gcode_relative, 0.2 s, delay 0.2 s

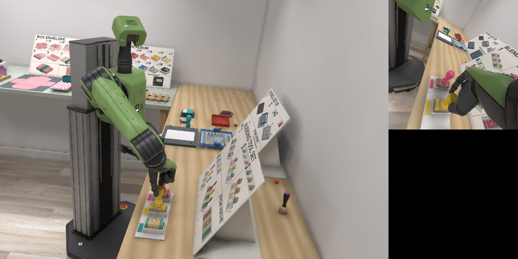R 484 -424 98, -3 0 -100, 4 100 0, 11, tips 9 28 124, 21 63 125, 7 45 70, -11 42 62. Base. Camera 902 -1198 675, -35 85 -39, 90 42 10

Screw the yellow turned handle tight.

G91 G1 X0.0 Y0.0 Z0.0 A0.0 B0.0 C0.0 S14.2
M100 (thumb) -2.3 -15.8 4.0
M100 (index) -2.4 15.0 3.0
